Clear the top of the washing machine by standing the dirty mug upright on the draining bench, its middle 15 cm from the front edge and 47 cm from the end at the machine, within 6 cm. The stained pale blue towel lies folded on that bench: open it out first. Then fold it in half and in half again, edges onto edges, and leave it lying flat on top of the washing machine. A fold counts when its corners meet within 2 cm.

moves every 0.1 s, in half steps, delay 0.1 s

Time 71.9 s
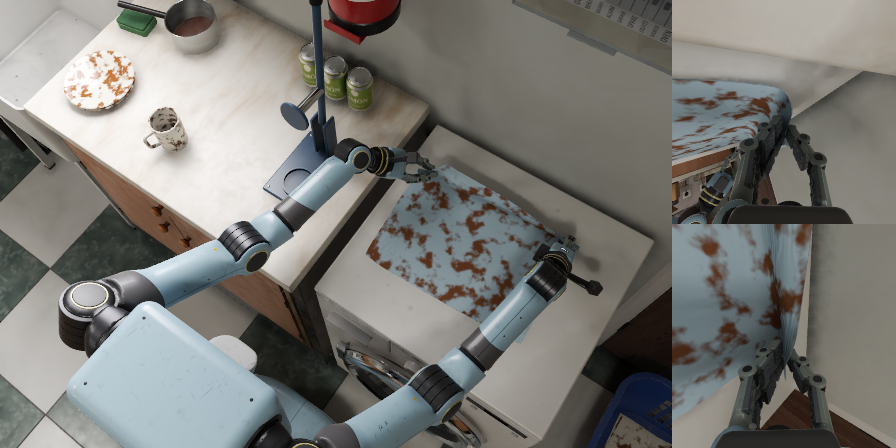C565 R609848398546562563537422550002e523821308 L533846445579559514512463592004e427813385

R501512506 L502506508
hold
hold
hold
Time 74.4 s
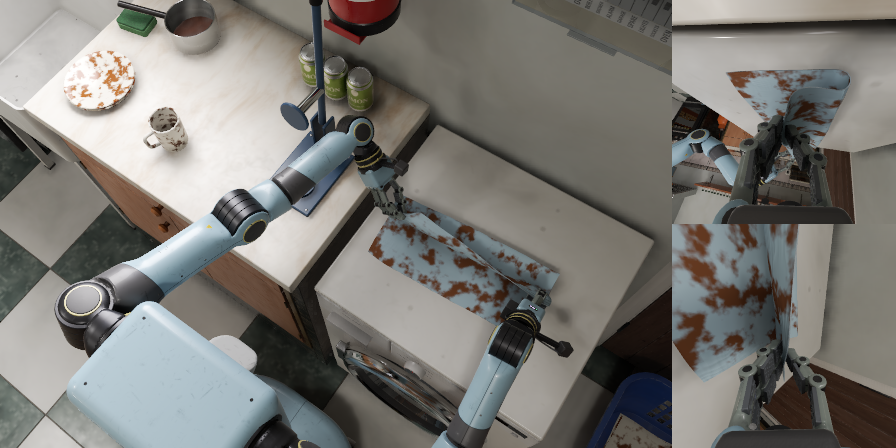C565 R585841362546564562538423551002e520840266 L512842414540573444570515570004e429793394

R479528472504500496500 L485526479497510504500
R480528474504500496500 L485526479497508504500
R482528473505500497500 L485526479497508504500
R482526473505500497500 L486524480497508504500
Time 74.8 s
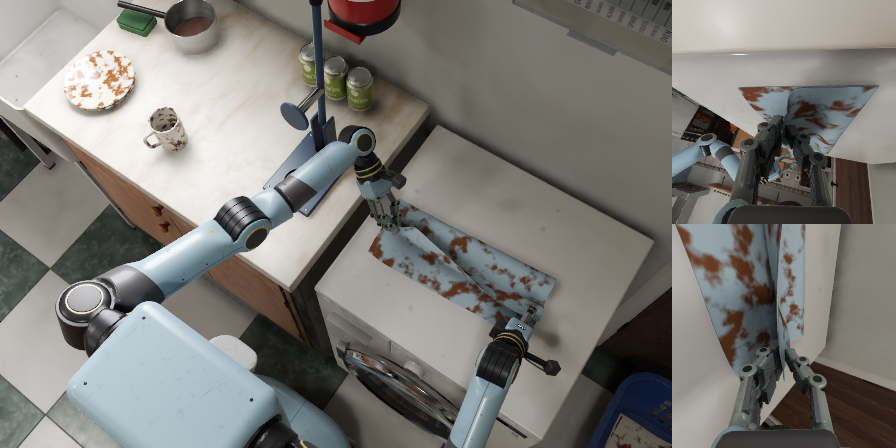C565 R580848356548560565535420548002e516841253 L509848409534573440574519564004e429798392

R489516483 L492514488
hold
hold
hold
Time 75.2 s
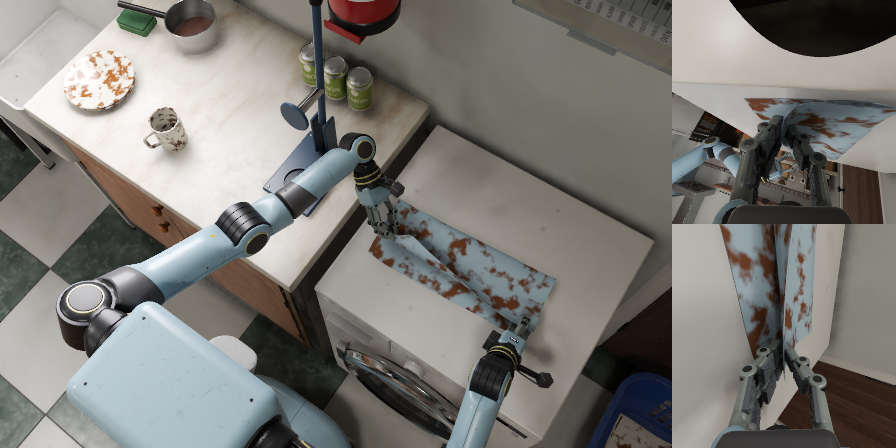C565 R578852352548558566534418546002e515840246 L507851406530572438576521561004e429801391

hold
R499500498
hold
R501498497
